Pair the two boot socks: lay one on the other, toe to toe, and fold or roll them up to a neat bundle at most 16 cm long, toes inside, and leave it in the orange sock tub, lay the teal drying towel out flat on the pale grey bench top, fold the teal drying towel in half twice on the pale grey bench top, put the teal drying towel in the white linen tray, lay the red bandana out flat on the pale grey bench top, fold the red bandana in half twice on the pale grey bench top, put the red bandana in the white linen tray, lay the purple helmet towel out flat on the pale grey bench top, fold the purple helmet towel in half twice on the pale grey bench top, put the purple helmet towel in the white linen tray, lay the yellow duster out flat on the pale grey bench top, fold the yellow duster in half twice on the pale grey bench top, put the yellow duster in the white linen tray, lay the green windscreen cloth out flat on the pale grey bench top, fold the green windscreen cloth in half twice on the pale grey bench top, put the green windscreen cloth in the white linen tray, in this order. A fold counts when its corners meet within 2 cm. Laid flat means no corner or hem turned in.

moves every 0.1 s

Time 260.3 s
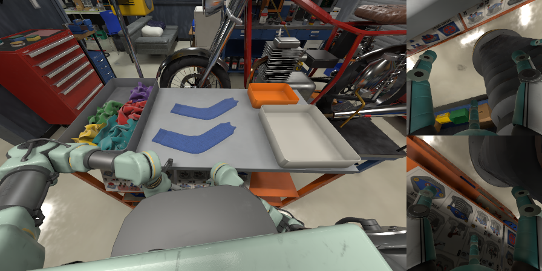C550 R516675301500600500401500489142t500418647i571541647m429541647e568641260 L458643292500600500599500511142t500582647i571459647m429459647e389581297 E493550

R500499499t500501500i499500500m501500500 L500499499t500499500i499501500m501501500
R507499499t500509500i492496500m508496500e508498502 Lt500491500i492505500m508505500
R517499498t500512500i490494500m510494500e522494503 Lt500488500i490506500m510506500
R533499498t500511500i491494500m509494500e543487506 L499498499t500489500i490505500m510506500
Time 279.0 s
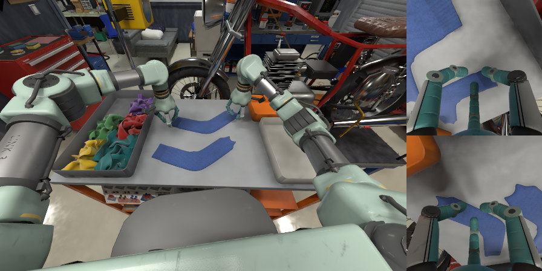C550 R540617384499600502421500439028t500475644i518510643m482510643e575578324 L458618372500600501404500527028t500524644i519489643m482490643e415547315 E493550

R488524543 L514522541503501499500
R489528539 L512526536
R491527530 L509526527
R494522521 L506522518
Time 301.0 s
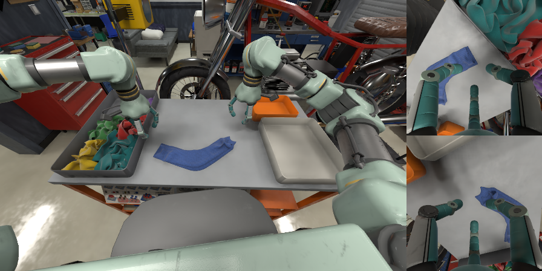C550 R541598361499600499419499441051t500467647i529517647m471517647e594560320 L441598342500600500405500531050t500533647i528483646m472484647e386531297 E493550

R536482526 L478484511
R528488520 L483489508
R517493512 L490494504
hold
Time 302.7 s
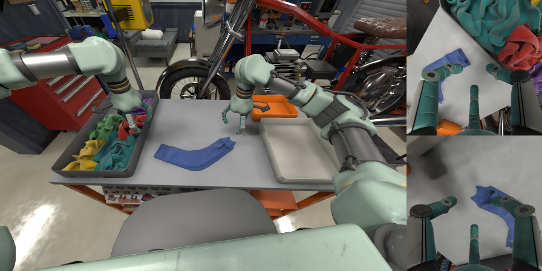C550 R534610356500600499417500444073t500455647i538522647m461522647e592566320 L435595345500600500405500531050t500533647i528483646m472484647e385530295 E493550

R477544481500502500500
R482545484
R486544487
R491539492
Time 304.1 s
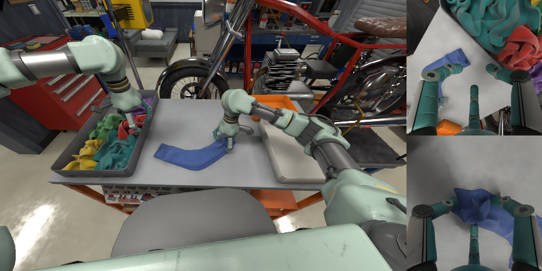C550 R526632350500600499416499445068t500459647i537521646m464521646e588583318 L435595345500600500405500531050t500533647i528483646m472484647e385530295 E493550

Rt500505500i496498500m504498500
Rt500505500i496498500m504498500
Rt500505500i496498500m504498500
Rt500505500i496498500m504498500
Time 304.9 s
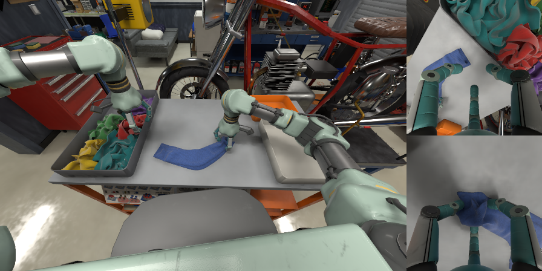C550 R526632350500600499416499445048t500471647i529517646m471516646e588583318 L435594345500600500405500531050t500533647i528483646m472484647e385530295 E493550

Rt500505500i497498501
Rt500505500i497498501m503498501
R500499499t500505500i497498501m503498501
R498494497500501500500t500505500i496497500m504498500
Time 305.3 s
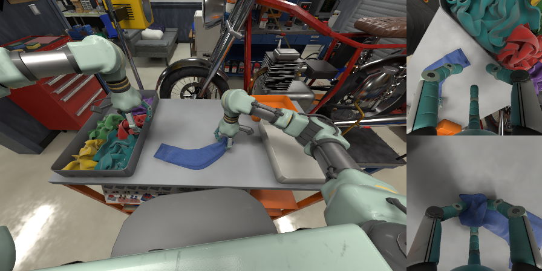C550 R526632350500600499416499445039t500477647i526516647m475514647e588583318 L435594345500600500405500531050t500533647i528483646m472484647e385530295 E493550

R496487495500502500500t500505500i496497500m505497500
R491478492501503500500t500505500i495497500m505497500
R487471490501504500500t500505500i495497500e492481510
R482469488500506500500t500505500i495497500m505497500e488479512
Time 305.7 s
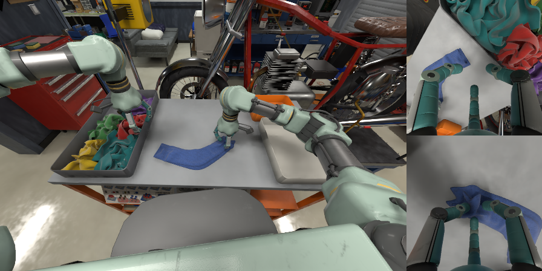C550 R523627348500600500415500448027t500483647i521512647m480512647e587578320 L435594345500600500405500531050t500533647i528483646m472484647e385530295 E493550

R480469487500508500500t500505500i495497500m505497500
R477472486500509500500t500505500i495497500m505497500
R475474485500510500500t500505500i495497500m505497500
R473477483500510500500t500505500i495497500m505497500
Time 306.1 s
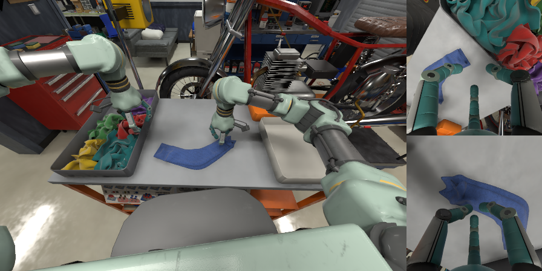C550 R517618345500600500411500454017t500488647i516509647m485509647e582570324 L435594345500600500405500531050t500533647i528483646m472484647e385530295 E493550

R474480483500509500500t500505500i495497500m505497500
R478485484499507500500t500506500i495497500m505497500
R483490488499506500500i495497500m505497500
Ri495497500m505497500
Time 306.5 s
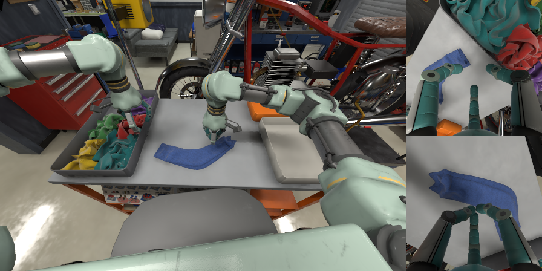C550 R509612340500600500407500464003t500495647i510506647m490506647e577563327 L435594345500600500405500531050t500533647i528483646m472484647e385530295 E493550

R496497496i494497499m506497499
Rt500501499i494497499
Rt500510494i488493492m513493492
Rt500516491i482489487m519489487
Rt500522485i474485478m527484477
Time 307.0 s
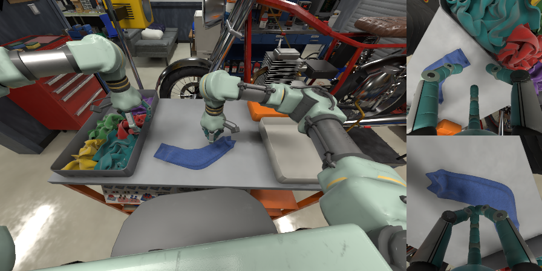C550 R507612339500600499406500466000t500496647i506504647m494505647e575563328 L435594345500600500405500531050t500533647i528483646m472484647e385530295 E493550

R503499501501499500500t500518487i478486481m523486480
R508499504501498500500t500497496i497497493m504497493
R515500508500496500500t500474501i522512500m478511500
R523501512500494501500t500463501i531517501m470517501e516512493
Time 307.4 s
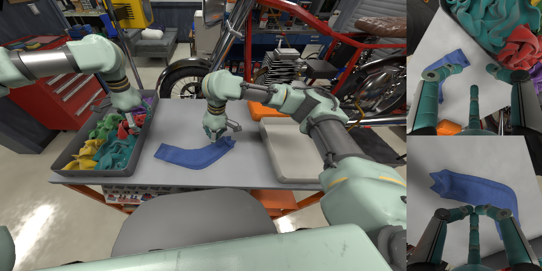C550 R510612341500600500407500463016t500482646i514508644m487508645e577563327 L435594345500600500405500531050t500533647i528483646m472484647e385530295 E493550

R528503515500492501500t500469502i530518503m469518503
R531505517500491500500t500480500i519511501
R531509516500490500500
R529514515500490500500t500496500
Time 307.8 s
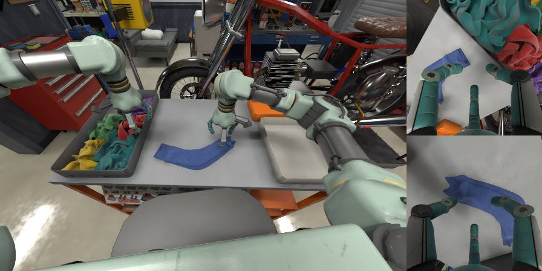C550 R519615346500600499411499454073t500455647i538522647m462522647e584568324 L435595345500600500405500531050t500533647i528483646m472484647e385530295 E493550

R524520513500491500500
R519526510501492500500
R513530506501494500500
R508533503501496500500e500533491
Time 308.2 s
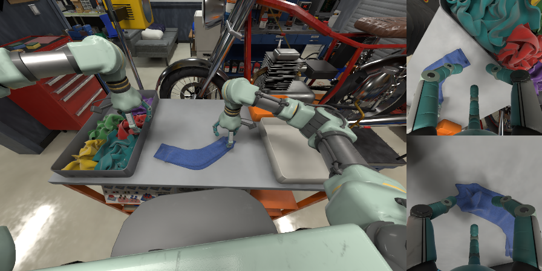C550 R525624350499600499416499446074t500455647i539522647m461522647e588575320 L435595345500600500405500531050t500533647i528483646m472484647e385530295 E493550

R504531501e496531492
R502527499
R500518499
hold
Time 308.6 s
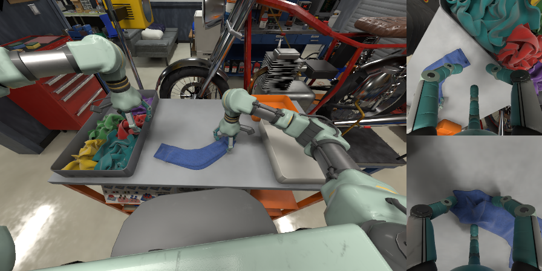C550 R526632350499600500416499445074t500455647i539522647m462522647e588583318 L435594345500600500405500531050t500533647i528483646m472484647e385530295 E493550

R500503499
hold
hold
Rt500504500i497499500m503498500
Rt500505500i496498500m504497500
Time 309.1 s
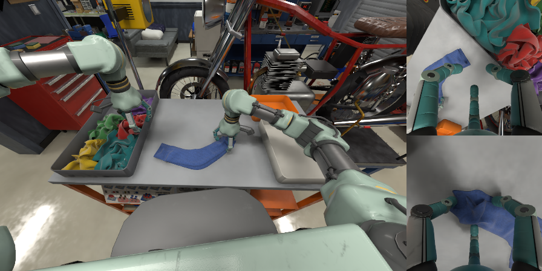C550 R526632350499600500416499445071t500457647i538522646m463522647e588584318 L435594345500600500405500531050t500533647i528483646m472484647e385530295 E493550

Rt500506500m504497500
Rt500506500i496498500m504497500
Rt500506500i496498500m504497500
Rt500506499i496498500m504498500
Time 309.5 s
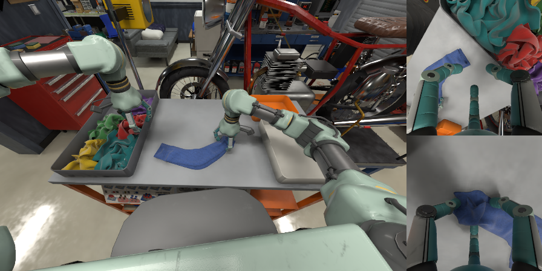C550 R526632350499600500416499445060t500464647i534520646m467519646e588584318 L435594345500600500405500531050t500533647i528483646m472484647e385530295 E493550

Rt500506499i496498500m504498500
Rt500506500i496498500m504498500
Ri497498500m504498500
Rt500504500i497498500m504498500
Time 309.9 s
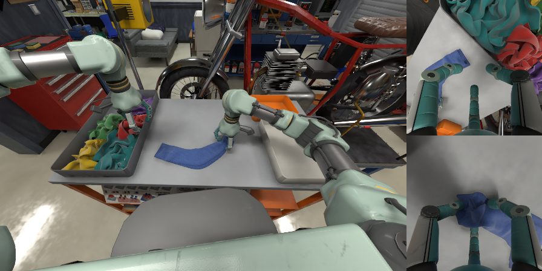C550 R526632350499600500416499445050t500470647i531518646m471517646e588584318 L435594345500600500405500531050t500533647i528483646m472484647e385530295 E493550

Rt500505500i497498500m504498500
Rt500505500i497498500m504498500
Rt500505500i497498500m504498500
Rt500505500i497498501m503498501
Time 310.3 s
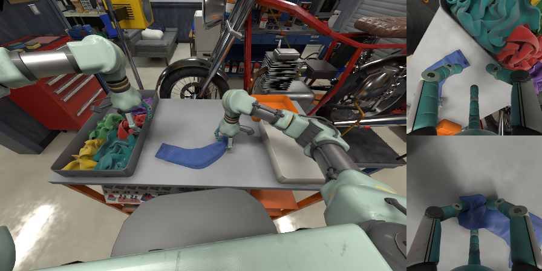C550 R526632350499600500416499445041t500476647i528516646m475515646e588584318 L435594345500600500405500531050t500533647i528483646m472484647e385530295 E493550

Rt500505500i497498501m503498501
Rt500505500i497498501m503498501
Rt500505500i496497500m504497500
Rt500505500i496497500m504497500
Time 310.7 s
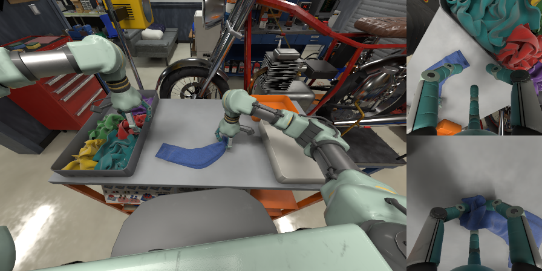C550 R526632350499600500416499445031t500482647i524514646m479513647e588584318 L435594345500600500405500531050t500533647i528483646m472484647e385530295 E493550

Rt500505500i496497500m504497500
Rt500505500i496498500m504497500
Rt500505500i496498500m504498500
R500500499t500506499i496498500m504498500
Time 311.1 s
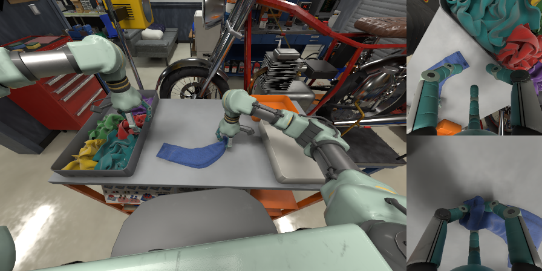C550 R526632350499600500416499445022t500487647i520512646m482510646e588584318 L435594345500600500405500531050t500533647i528483646m472484647e385530295 E493550

R499500498t500506499i496498500m504498500
Rt500506499i496497500m504497500
Rt500505500m504497500
Rt500506500i496497500m505497500
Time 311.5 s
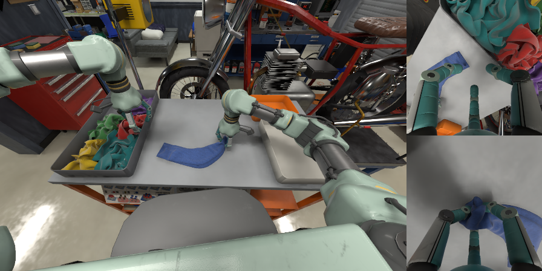C550 R526632350499600500416499445015t500491648i517510647m485509647e588584318 L435594345500600500405500531050t500533647i528483646m472484647e385530295 E493550

Rt500505500i496497500m501499500
Rt500501498i495497499
Rt500501498i494496499
Ri494496499
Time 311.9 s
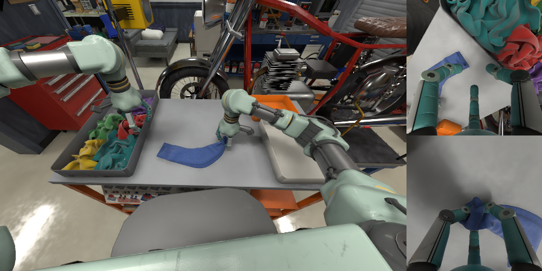C550 R526632350499600500416499445014t500491648i515509647m484509647e588584318 L435594345500600500405500531050t500533647i528483646m472484647e385530295 E493550

Rt500504499i498498499m503498499
Rt500515492i485490490m518490490
R500499498t500526483i472483478m531483478
R498494497t500532476i464479468m537479467
R496486495500502500500m535479468
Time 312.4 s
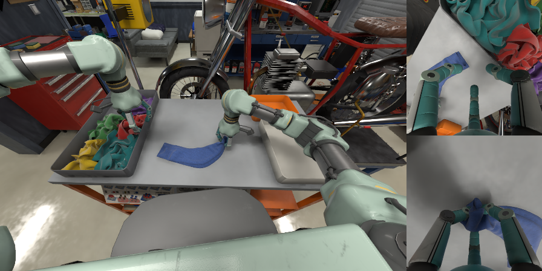C550 R526632350499600500416499445007t500494646i511508645m488508646e587584318 L435594345500600500405500531050t500533647i528483646m472484647e385530295 E493550

R492478493500503500500i467479470m534479469
R489474491500504500500
R485473489500505500500
R483474488500507500500
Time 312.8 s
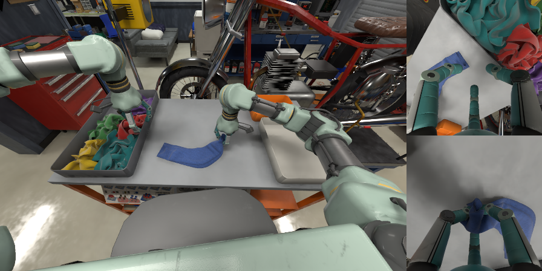C550 R522625348499600500414499449006t500494646i511508645m488508645e586577321 L435594345500600500405500531050t500533647i528483646m472484647e385530295 E493550

R481475487500508500500
R480478486499509500500
R479480485499509500500
R478484485499509500500
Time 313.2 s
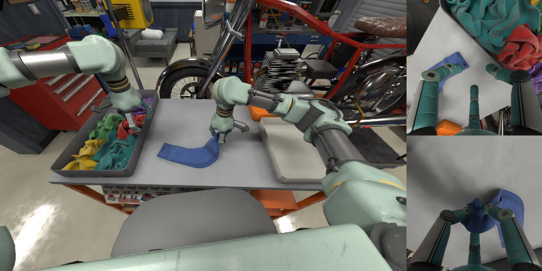C550 R516618344500600499410499457006t500494646i511508645m489508645e582570324 L435594345500600500405500531050t500533647i528483646m472484647e385530295 E493550

R476488484500510500500e480490509
R474493483500510500500e477494508
R473497485500511500500e475497508
R472500487500511500500m533479470e474497507
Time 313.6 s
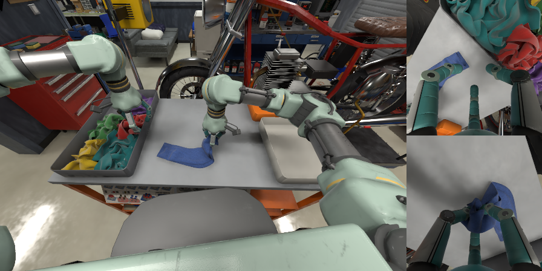C550 R508615339500600499405500467006t500494646i511508645m489508645e576566327 L435594345500600500405500531050t500533647i528483646m472484647e385530295 E493550

R472503488500512500500e474500506
R472504488500511500500
R473506488500511501500
R473509489500511501500
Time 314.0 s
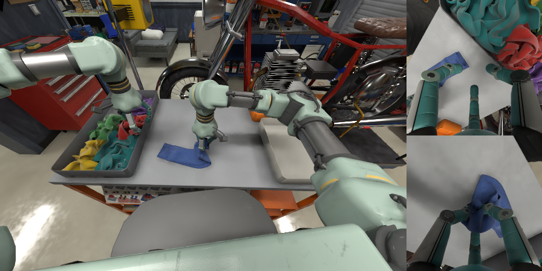C550 R499617335500600499402500480006t500494646i511508645m490509645e568566329 L435595345500600500405500531050t500533647i528483646m472484647e385530295 E493550

R475512491500510501500
R477516492500509500500
R479520493500508500500
R482521494500507500500
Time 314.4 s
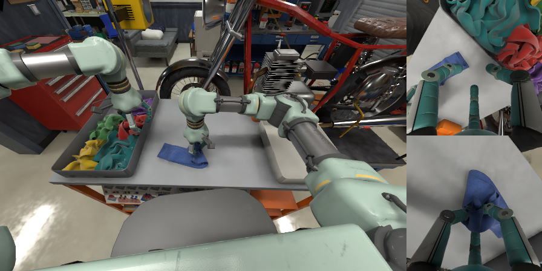C550 R491622333500600499400500490006t500494646i511507645m490509645e560569330 L435595345500600500405500531050t500533647i528483646m472484647e385530295 E493550

R487518496501506500500
R491512498501504501500
hold
R499502499
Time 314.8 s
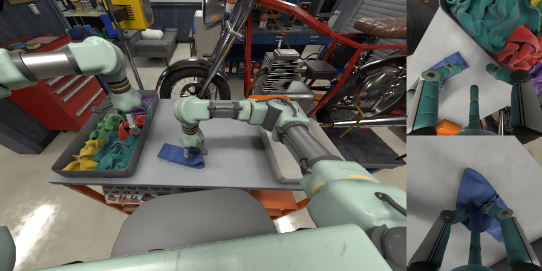C550 R487628332500600500400500496006t500494646i511507645m490509645e557573329 L435595345500600500405500531050t500533647i528483646m472484647e385530295 E493550

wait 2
R501499499
hold
R502499499
hold
R502499499
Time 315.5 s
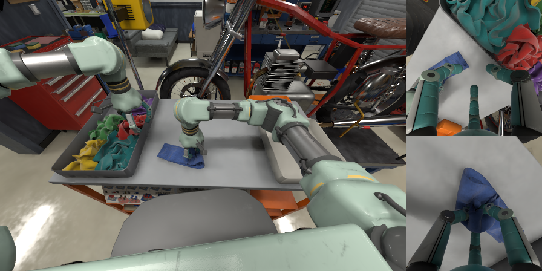C550 R487628332499600500400499496006t500494646i511507645m490509645e557573329 L435595345500600500405500531050t500533647i528483646m472484647e385530295 E493550

hold
hold
R497499500
R493500500e490505500
R492500500e489505500
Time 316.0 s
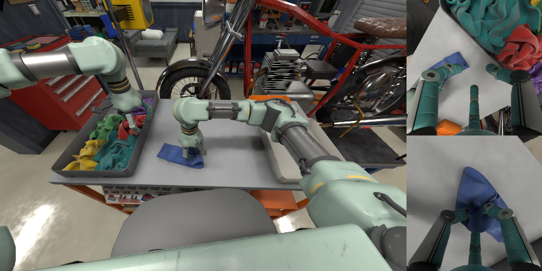C550 R485628332499600500400499496006t500494646i511507645m490509645e556573329 L435595345500600500405500531050t500533647i528483646m472484647e385530295 E493550

Re492505500
R499498499500501500500
hold
hold
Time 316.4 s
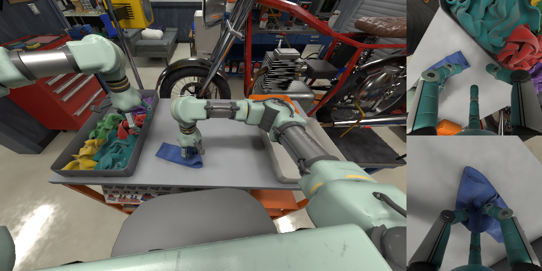C550 R485627332499600500400499497006t500494646i511507645m490509645e554573329 L435594345500600500405500531050t500533647i528483646m472484647e385530295 E493550

R501499499500500500500
Rt500525482i471483476m528480475
Rt500502494i490493491m509491491
Rt500478500i515508500m484506500
Rt500466501i524514502m475512502
Rt500466501i526517503m472515502
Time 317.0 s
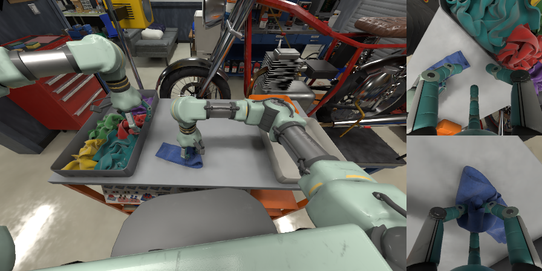C550 R485627332500600500400500496032t500476646i521512645m480512645e554573329 L435594345500600500405500531050t500533647i528483646m472484647e385530295 E493550

Rt500480500i517510501m482510501
Rt500495500i506504500m494503500
hold
Rt500507499i490494498m510494498
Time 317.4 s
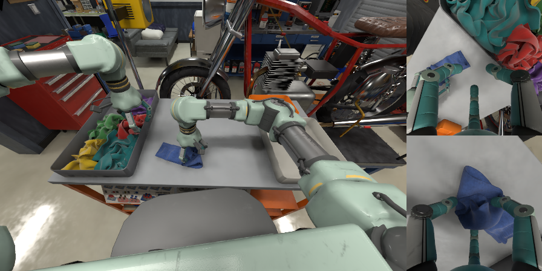C550 R485627332500600500400500496069t500457647i537521646m463521646e554573329 L435594345500600500405500531050t500533647i528483646m472484647e385530295 E493550

Rt500517496i478487494m522487494
Rt500521494i473484490m527485490
Rt500514497i484491495m516491495
Rt500505500i495497500m505497500
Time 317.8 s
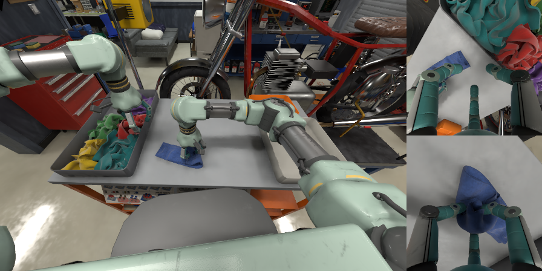C550 R485627332500600500400500496020t500477642i513507639m487508639e554573329 L435594345500600500405500531050t500533647i528483646m472484647e385530295 E493550

Rt500500502i502502504m497502504
Rt500498502i504502504m496502504
Rt500499502i503502503m497502503
Rt500499501i503502502m497502502
Rt500499502
Rt500499501i502501501m498501501 Lt500501500i501500500m499499500
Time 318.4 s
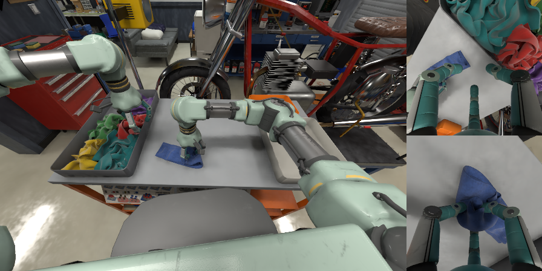C550 R485627332500600500400500496028t500475645i518510645m482511645e554573329 L435594345500600500405500531050t500533647i528483646m472484647e385530295 E493550

R501491499i502501501m498501501 L503499498t500508500i507496500m493496500
R501480499 L505501498
R502463499 L510504498
R503450500 L515508497
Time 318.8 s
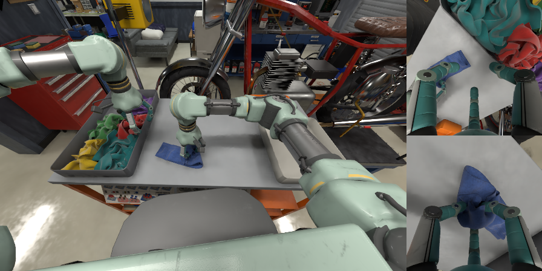C550 R485624333500600500400500496031t500475646i519511645m480511645e554569330 L436595345500600500405500531063t500540647i534480646m466481647e385530295 E493550

R513445505500499500500t500491501i510506501m490506501e510460504 L519513495
R527449510500498500500t500484501i516509501m484509501 L522517494500499500500
R543459516500497500500 L521518494
R554471520500497500500 L519517495
